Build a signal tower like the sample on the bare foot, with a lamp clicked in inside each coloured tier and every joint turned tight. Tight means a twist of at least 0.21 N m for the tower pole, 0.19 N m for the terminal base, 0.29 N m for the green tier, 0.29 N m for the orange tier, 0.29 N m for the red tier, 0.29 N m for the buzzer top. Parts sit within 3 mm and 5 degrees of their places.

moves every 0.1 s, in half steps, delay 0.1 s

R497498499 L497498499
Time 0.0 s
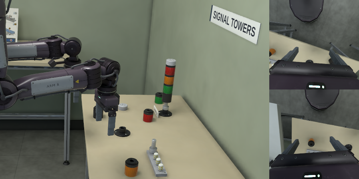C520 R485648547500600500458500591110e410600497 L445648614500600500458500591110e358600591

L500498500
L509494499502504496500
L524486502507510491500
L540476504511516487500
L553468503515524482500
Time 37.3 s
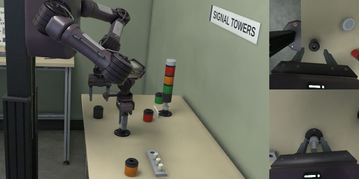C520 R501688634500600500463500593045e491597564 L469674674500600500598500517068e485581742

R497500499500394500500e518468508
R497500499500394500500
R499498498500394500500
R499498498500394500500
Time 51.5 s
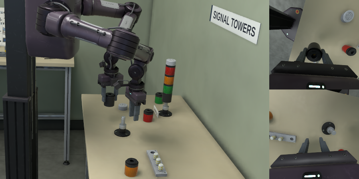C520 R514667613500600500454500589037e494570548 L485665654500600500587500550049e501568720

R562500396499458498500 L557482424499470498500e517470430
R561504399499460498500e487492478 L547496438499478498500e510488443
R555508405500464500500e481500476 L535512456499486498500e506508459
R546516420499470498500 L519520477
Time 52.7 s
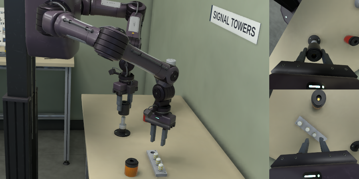C520 R537674575500600500418500557037e486568535 L501665633500600500572500570049e505566700

hold
R499498505 L498500504
hold
R498496504 L498498504
L498498504
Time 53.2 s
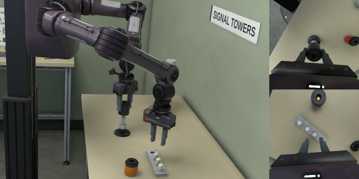C520 R537674575500600500418500557037e486568535 L501666634500600500572500570049e505566700

hold
hold
L497510502
L497522502
L499520503500498500500
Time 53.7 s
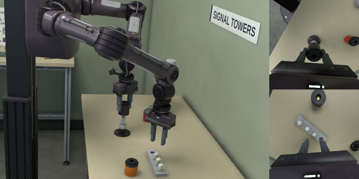C520 R537674575500600500418500557037e486568535 L501667634500600500572500570049e505566700

L499510503
L498506501498500501500
L498506501
L498508504
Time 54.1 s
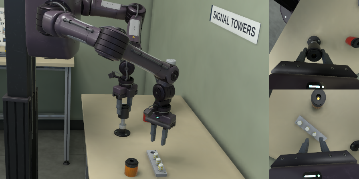C520 R537674575500600500418500557037e486568535 L501670634500600500571500570049e505568700

L498508504502508499500
L498504504500548500500
L498504504500588500500e503474485
L498504504500606500500
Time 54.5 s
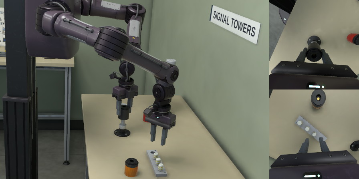C520 R537674575500600500418500557037e486568535 L501671634500600499581500558049e505568700

R498500501 L498504504500610500500e503466477
L498504504502612499500
L498504504500612500500
L498504504500612500500e497466472
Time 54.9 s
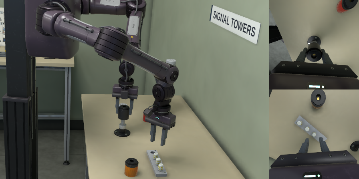C520 R537674575500600500418500557037e486568535 L501671634500600500598500480049e505560695

L498504504500612500500
L498504504500610500500
L498504504499610498500e493468465
L499504503499612498500
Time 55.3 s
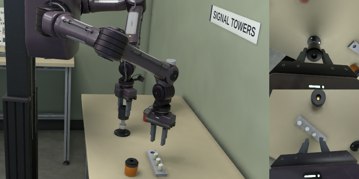C520 R537674575500600500418500557037e486568535 L501671634500600500550500413049e505552690

L499504503500612500500e496488481
L499502503500610500500e500506496
L499502503499610498500e500504496
L499502503499612498500e499500494
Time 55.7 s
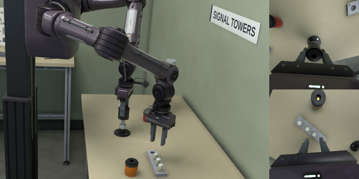C520 R537674575500600500418500557037e486568535 L501671634500600500468500405049e504548686

L499502503500612500500e500504496
L498502501500612500500e501506497
L497502502499610498500e500502496
L497502502498612501500e501504502
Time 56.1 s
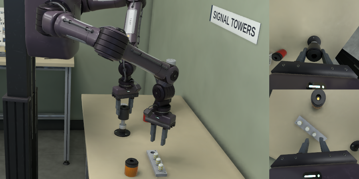C520 R537674575500600500418500557037e486568535 L501671634500600500408500461049e503547685

L498502501500612500500e502506503
L497502502500612500500e500502496
L497502502498612501500e499500494
L497502502500612500500e501502502
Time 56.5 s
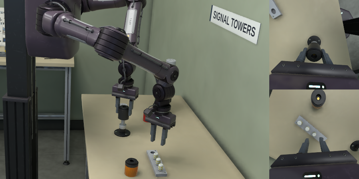C520 R537674575500600500418500557037e486568535 L501671634500600500410500543049e503547685

L497502502500612500500
L497502502498610501500e493482481
L497502502500604500500
L497502502500564500500
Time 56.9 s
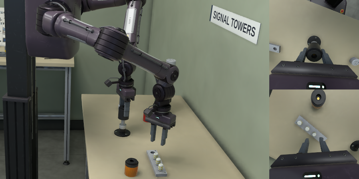C520 R537674575500600500418500557037e486568535 L501671634500600500472500596049e502544683

L498502504500522500500
hold
hold
L498498501
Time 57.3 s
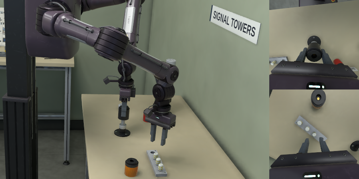C520 R537674575500600500418500557037e486568535 L501671634500600500501500600049e501542680

hold
hold
hold
L499498503500500500512
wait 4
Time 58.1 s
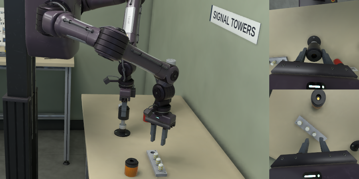C520 R537674575500600500418500557037e486568535 L501671634500600500501500600059e501542680

L497500502
L497500502500496500500
L497500502500462500500
L497498502500416500500
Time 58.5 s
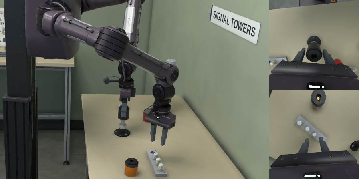C520 R537674575500600500418500557037e486568535 L501671634500600500500500600061e501542680

L497498502500392500500
L499500503500386500500
L498500501500386500500
L498500501500388500500
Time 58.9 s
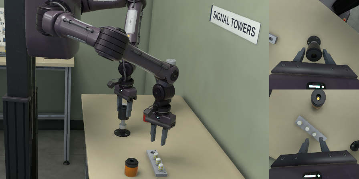C520 R537674575500600500418500557037e486568535 L501671634500600500432500573061e504549687

L497498502500388500500
L498498501499386498500
L499500503499386498500
L498500504500386500500e501534518
